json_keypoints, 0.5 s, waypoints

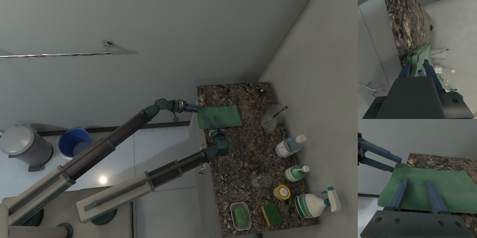R 483 -790 895, 92 0 -39, 0 -100 0, 48. L 544 -718 903, 0 -93 -36, -2 -36 93, 36. Camera -75 -442 2075, 43 -12 -90, -11 -99 7
{"right": {"points": [372.6, -790.0, 942.3, 483.0, -756.4, 895.0, 483.0, -824.3, 895.4]}, "left": {"points": [543.6, -606.1, 946.6, 543.0, -728.2, 929.6, 544.3, -708.0, 877.2]}}

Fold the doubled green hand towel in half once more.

{"right": {"points": [372.6, -790.2, 942.4, 482.8, -756.4, 894.6, 482.8, -824.4, 894.9]}, "left": {"points": [540.0, -604.7, 951.9, 533.7, -726.1, 936.2, 545.1, -710.3, 889.9]}}
